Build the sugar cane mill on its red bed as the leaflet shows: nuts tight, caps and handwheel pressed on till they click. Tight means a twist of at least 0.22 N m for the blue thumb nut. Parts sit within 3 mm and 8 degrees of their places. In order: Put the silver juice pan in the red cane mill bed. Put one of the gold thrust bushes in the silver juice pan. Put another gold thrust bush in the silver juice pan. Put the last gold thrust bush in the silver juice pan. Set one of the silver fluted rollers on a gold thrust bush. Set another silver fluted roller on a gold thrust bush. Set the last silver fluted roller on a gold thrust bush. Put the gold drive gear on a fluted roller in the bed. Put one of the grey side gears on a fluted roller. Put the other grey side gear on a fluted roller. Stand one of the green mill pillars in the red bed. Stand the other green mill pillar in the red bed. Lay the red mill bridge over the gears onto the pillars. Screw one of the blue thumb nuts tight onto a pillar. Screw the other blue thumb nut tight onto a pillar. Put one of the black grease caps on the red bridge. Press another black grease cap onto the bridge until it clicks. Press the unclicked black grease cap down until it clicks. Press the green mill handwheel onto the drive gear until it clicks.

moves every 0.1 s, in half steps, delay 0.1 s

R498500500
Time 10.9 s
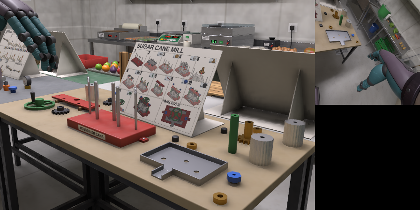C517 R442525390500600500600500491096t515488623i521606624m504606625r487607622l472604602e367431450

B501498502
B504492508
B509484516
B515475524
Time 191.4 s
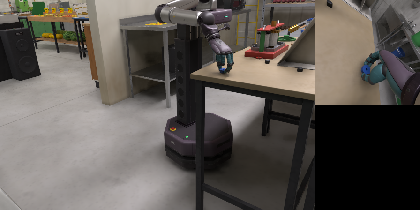C523 R570583535500600500547500412027t515525624i524566625m506567625r491540564l478539557e506526632

R506478506500498500500t501512497m500493498r500500497l501501498
R517462517500490500500i499494498l500500498
R531446533500476500500r499500497l500500498e492480502
R550434552500464500500t501513497l500500498e492478502
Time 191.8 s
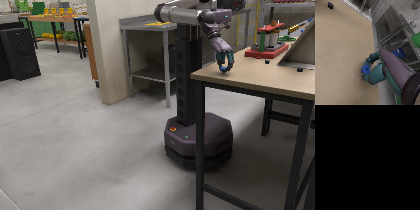C523 R571579536500600500550500413026t515525624i524566625m507567625r491540561l479540555e505524632

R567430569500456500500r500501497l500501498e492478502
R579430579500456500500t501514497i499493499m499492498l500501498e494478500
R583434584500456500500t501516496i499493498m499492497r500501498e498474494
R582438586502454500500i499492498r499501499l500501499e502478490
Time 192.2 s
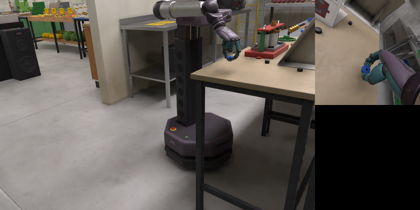C523 R582568547500600500569500428026t515525624i524566625m506567625r490541557l479541552e504520632

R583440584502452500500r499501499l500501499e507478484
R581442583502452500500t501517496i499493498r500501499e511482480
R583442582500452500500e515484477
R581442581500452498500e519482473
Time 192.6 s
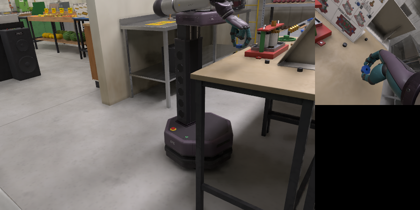C523 R596558561500600500586500449026t515525624i524565625m506567625r490542556l478542551e505517629

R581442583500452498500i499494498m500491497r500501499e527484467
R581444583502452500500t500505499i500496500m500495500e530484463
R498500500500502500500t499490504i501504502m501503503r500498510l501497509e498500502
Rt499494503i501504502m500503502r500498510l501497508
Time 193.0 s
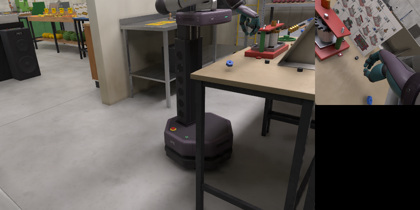C523 R610548574500600500597500475000t516542620i523557623m506558623r490543556l478542551e509514624

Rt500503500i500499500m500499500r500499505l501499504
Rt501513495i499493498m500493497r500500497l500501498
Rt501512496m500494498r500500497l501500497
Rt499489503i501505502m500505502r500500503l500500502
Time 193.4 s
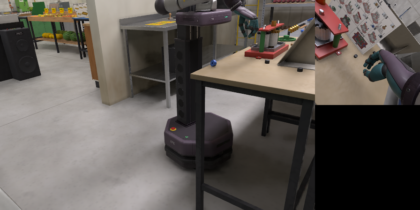C523 R604552569500600500593500465000t516544620i523556623m506556623r490541562l479540556e507515627

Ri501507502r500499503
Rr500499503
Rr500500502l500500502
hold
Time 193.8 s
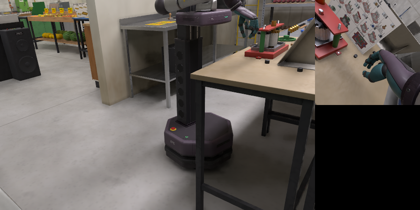C523 R604552569500600500593500464015t515532624i524562625m506562625r490540565l479539559e507515627

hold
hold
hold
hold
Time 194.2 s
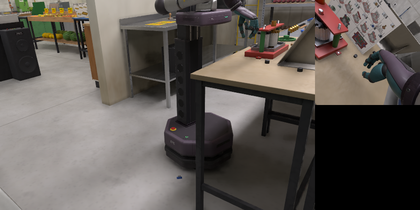C523 R604552569500600500593500464016t515531624i524562625m506562625r490540566l479539560e507515627

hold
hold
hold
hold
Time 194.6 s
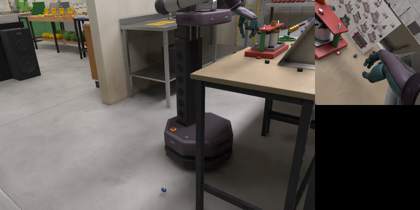C523 R604552569500600500593500464016t515531624i524562625m506562625r490540566l479539560e507515627

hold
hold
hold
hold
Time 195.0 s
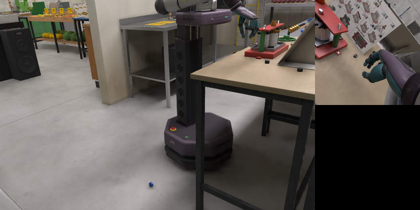C523 R604552569500600500593500464016t515531624i524562625m506562625r490540566l479539560e507515627

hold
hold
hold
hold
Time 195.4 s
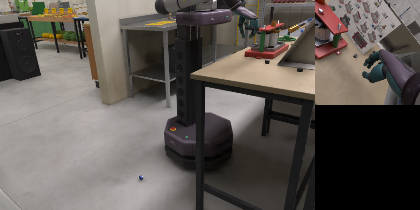C523 R604552569500600500593500464016t515531624i524562625m506562625r490540566l479539560e507515627

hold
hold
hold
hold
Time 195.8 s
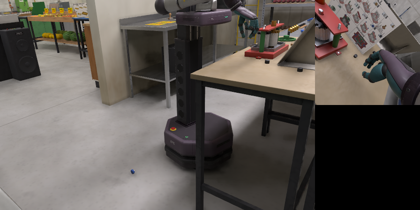C523 R604552569500600500593500464016t515531624i524562625m506562625r490540566l479539560e507515627

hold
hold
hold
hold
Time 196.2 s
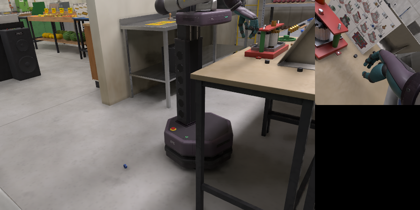C523 R604552569500600500593500464016t515531624i524562625m506562625r490540566l479539560e507515627

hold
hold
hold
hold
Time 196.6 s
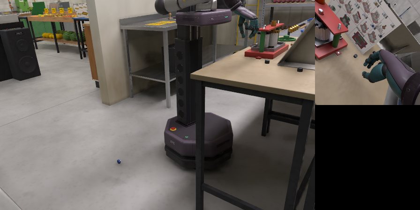C523 R604552569500600500593500464016t515531624i524562625m506562625r490540566l479539560e507515627

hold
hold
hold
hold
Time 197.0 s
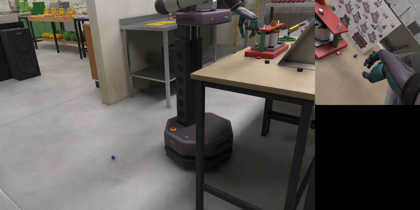C523 R604552569500600500593500464016t515531624i524562625m506562625r490540566l479539560e507515627

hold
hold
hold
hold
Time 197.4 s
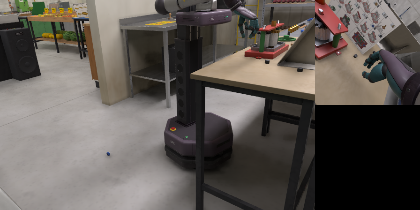C523 R604552569500600500593500464016t515531624i524562625m506562625r490540566l479539560e507515627

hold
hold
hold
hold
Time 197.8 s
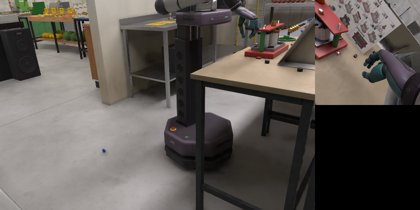C523 R604552569500600500593500464016t515531624i524562625m506562625r490540566l479539560e507515627

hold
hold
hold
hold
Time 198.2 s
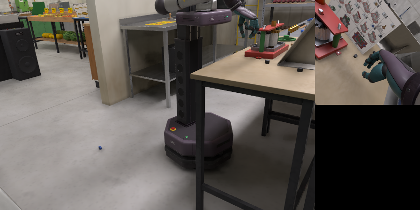C523 R604552569500600500593500464016t515531624i524562625m506562625r490540566l479539560e507515627

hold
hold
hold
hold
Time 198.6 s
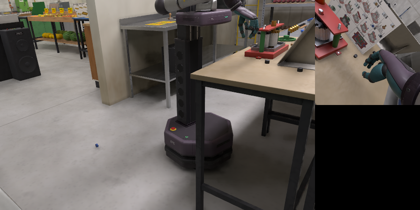C523 R604552569500600500593500464016t515531624i524562625m506562625r490540566l479539560e507515627

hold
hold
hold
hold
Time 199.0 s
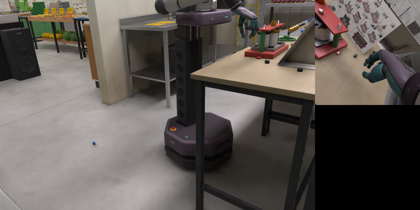C523 R604552569500600500593500464016t515531624i524562625m506562625r490540566l479539560e507515627

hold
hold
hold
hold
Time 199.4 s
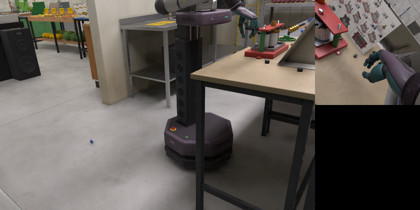C523 R604552569500600500593500464016t515531624i524562625m506562625r490540566l479539560e507515627

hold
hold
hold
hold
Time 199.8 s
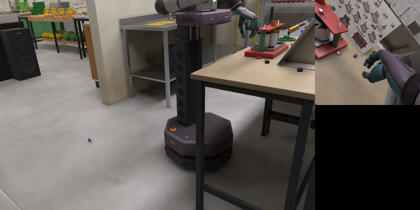C523 R604552569500600500593500464016t515531624i524562625m506562625r490540566l479539560e507515627

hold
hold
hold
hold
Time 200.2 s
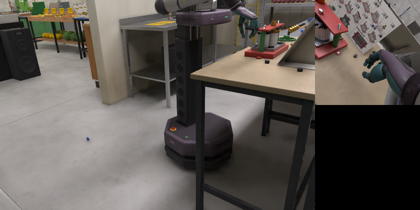C523 R604552569500600500593500464016t515531624i524562625m506562625r490540566l479539560e507515627

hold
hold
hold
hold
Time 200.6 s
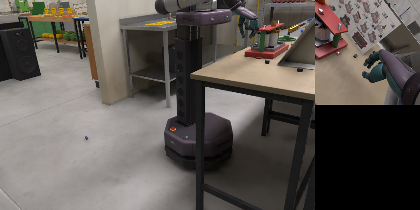C523 R604552569500600500593500464016t515531624i524562625m506562625r490540566l479539560e507515627

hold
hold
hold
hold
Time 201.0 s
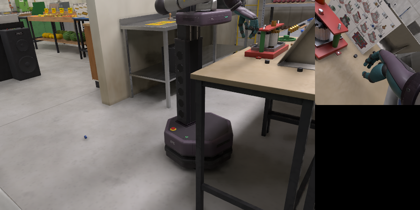C523 R604552569500600500593500464016t515531624i524562625m506562625r490540566l479539560e507515627

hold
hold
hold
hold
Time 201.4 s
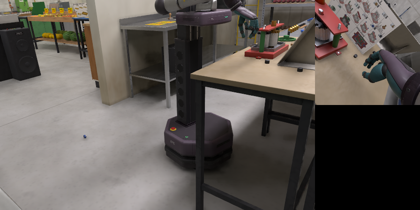C523 R604552569500600500593500464016t515531624i524562625m506562625r490540566l479539560e507515627

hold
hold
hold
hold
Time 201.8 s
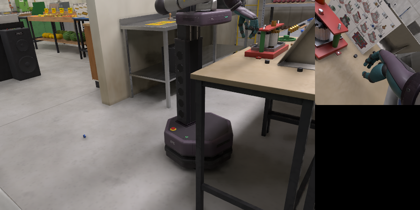C523 R604552569500600500593500464016t515531624i524562625m506562625r490540566l479539560e507515627

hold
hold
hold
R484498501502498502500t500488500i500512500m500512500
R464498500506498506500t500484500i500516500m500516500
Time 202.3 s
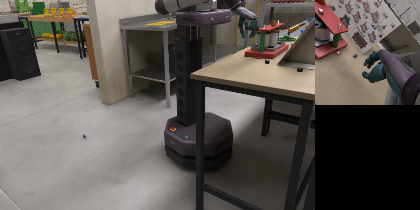C523 R604552569500600500593500464017t515531624i524563625m506563625r490540566l479539560e507515627

R434496499512498510500e485486515
R412494498517496515500e483482517
R390492497521496519500e481474519
R378492495523494521500e483472517
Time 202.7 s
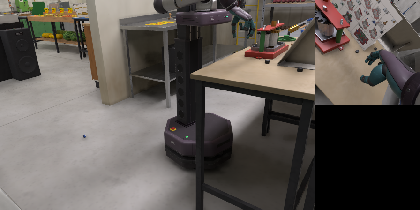C523 R593552569494600507594508466047t515516624i524578625m506578625r490540566l479539560e504512630

R370492495525494523500e483466517
R370492497525494523500e487466513
R368492496525494523500e490464512
R368492496525496523500e494464506
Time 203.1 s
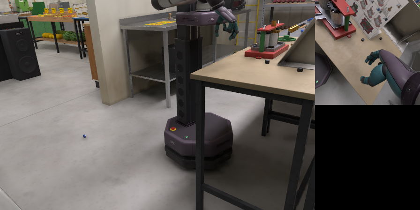C523 R571550568481596520593524471048t515515624i524578625m506578625r490540566l479539560e501507633

R368494496525494523500e500466500
R370494497525494523500e504464494
R370494497523494525500e506462492
R372494497523494525500e510444490
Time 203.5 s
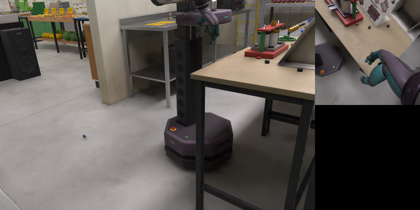C523 R548550568469589533590539479048t515515624i524578625m506578625r490540566l479539560e501501633

R374494497523494525500e516428489
R380494497521494523500e523420485
R394494496517496521500e527432479
R410494498515496519500e527448481
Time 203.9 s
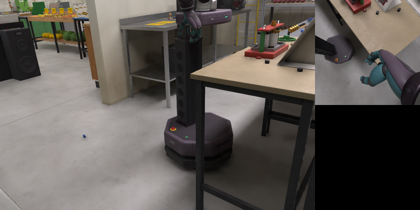C523 R526549567456579543584553488048t515515624i524578625m506578625r490540566l479539560e504489630

R434496499511498514500e523466483
R454496500508498510500e516478489
R476496501e510486490
hold
